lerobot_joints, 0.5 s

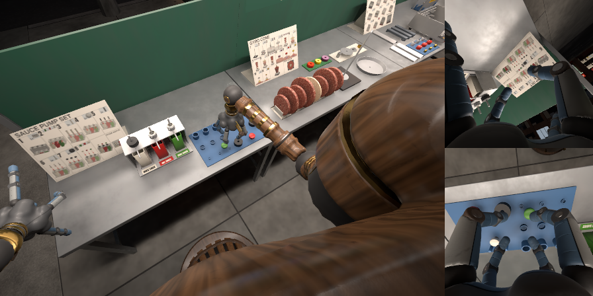R joints 71 33 -81 99 33 -102 -23, 603 -359 919, 0 0 -100, 77 64 0, 70, tips 0 -45 179, 45 0 179, 0 45 179, -45 0 179. L joints 100 77 -125 133 9 -46 -23, 570 440 1082, 75 2 -66, -3 100 0, 57, tips 0 39 179, 146 0 158, 0 -38 179, -145 0 158. Torso joints 544. Base. Camera 94 -31 1773, 45 -25 -86, -48 -88 0
{"right_j1.pos": 70.6, "right_j2.pos": 32.7, "right_j3.pos": -81.4, "right_j4.pos": 99.1, "right_j5.pos": 33.3, "right_j6.pos": -102.0, "right_j7.pos": -22.8, "right_grip.pos": 36, "right_thumb_x.pos": 0.0, "right_thumb_y.pos": -44.8, "right_thumb_z.pos": 178.9, "right_index_x.pos": 44.9, "right_index_y.pos": -0.4, "right_index_z.pos": 178.9, "right_middle_x.pos": 0.2, "right_middle_y.pos": 44.9, "right_middle_z.pos": 179.1, "right_ring_x.pos": -44.6, "right_ring_y.pos": 0.0, "right_ring_z.pos": 178.9, "left_j1.pos": 100.2, "left_j2.pos": 76.6, "left_j3.pos": -125.0, "left_j4.pos": 133.1, "left_j5.pos": 9.5, "left_j6.pos": -45.8, "left_j7.pos": -22.6, "left_grip.pos": 29, "left_thumb_x.pos": 0.0, "left_thumb_y.pos": 38.6, "left_thumb_z.pos": 178.5, "left_index_x.pos": 145.9, "left_index_y.pos": 0.0, "left_index_z.pos": 157.7, "left_middle_x.pos": -0.5, "left_middle_y.pos": -38.2, "left_middle_z.pos": 178.8, "left_ring_x.pos": -145.2, "left_ring_y.pos": 0.0, "left_ring_z.pos": 158.4, "t1.pos": 544.0, "forward.pos": 0.0, "left.pos": 0.0, "turn_left.pos": 0.0}

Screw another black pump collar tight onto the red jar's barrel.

{"right_j1.pos": 76.9, "right_j2.pos": 33.4, "right_j3.pos": -85.6, "right_j4.pos": 95.0, "right_j5.pos": 33.8, "right_j6.pos": -96.5, "right_j7.pos": -35.1, "right_grip.pos": 36, "right_thumb_x.pos": 0.0, "right_thumb_y.pos": -44.8, "right_thumb_z.pos": 178.9, "right_index_x.pos": 45.0, "right_index_y.pos": -0.4, "right_index_z.pos": 178.8, "right_middle_x.pos": -0.5, "right_middle_y.pos": 44.6, "right_middle_z.pos": 179.0, "right_ring_x.pos": -44.7, "right_ring_y.pos": -0.1, "right_ring_z.pos": 178.8, "left_j1.pos": 100.1, "left_j2.pos": 76.6, "left_j3.pos": -125.0, "left_j4.pos": 133.1, "left_j5.pos": 9.5, "left_j6.pos": -45.9, "left_j7.pos": -22.6, "left_grip.pos": 30, "left_thumb_x.pos": 0.0, "left_thumb_y.pos": 38.8, "left_thumb_z.pos": 178.6, "left_index_x.pos": 145.9, "left_index_y.pos": 0.0, "left_index_z.pos": 157.9, "left_middle_x.pos": -0.4, "left_middle_y.pos": -38.6, "left_middle_z.pos": 178.9, "left_ring_x.pos": -146.5, "left_ring_y.pos": 0.0, "left_ring_z.pos": 157.9, "t1.pos": 544.0, "forward.pos": 0.0, "left.pos": 0.0, "turn_left.pos": 0.0}
